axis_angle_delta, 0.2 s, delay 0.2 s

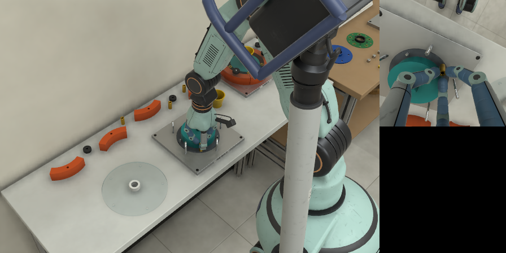R 324 -11 897, 0 0 -100, 26 96 0, 12, tips 0 -14 146, 13 6 146, -12 7 146. Base. Camera -211 755 1932, 42 -55 -72, -79 -61 1

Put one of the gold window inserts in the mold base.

position: 0.1 -0.1 0.3; gripper: 1.9; thumb: 0.0 -0.5 0.0; index: 0.2 0.2 0.0; middle: -0.3 0.2 0.0
base: 0.0 0.0 0.0
